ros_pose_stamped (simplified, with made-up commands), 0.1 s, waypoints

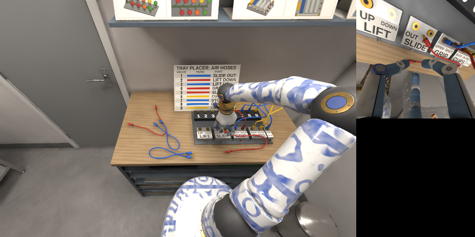R 445 -97 129, -3 -23 -97, -9 -97 23, 29, tips 0 -23 147, 19 11 146, -19 11 147. Base. Head 0 50. Camera 17 151 736, 64 0 -77, 0 -100 0
pose: {position: {x: 0.4455, y: -0.0966, z: 0.1290}, orientation: {x: 0.992, y: -0.048, z: -0.009, w: 0.115}}
gripper: {position: 0.0288}
thumb: {thumb_x: 0.0000, thumb_y: -0.0227, thumb_z: 0.1466}
index: {index_x: 0.0193, index_y: 0.0110, index_z: 0.1464}
middle: {middle_x: -0.0193, middle_y: 0.0110, middle_z: 0.1470}
base: {forward: 0.0000, left: 0.0000, turn_left: 0.000}
head: {pan: 0.000, tilt: 0.873}

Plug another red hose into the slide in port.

pose: {position: {x: 0.4040, y: -0.0941, z: 0.1107}, orientation: {x: 0.998, y: 0.051, z: 0.001, w: 0.026}}
gripper: {position: 0.0294}
thumb: {thumb_x: 0.0000, thumb_y: -0.0235, thumb_z: 0.1466}
index: {index_x: 0.0197, index_y: 0.0113, index_z: 0.1464}
middle: {middle_x: -0.0198, middle_y: 0.0112, middle_z: 0.1470}
base: {forward: 0.0000, left: -0.0006, turn_left: 0.000}
head: {pan: -0.003, tilt: 0.871}
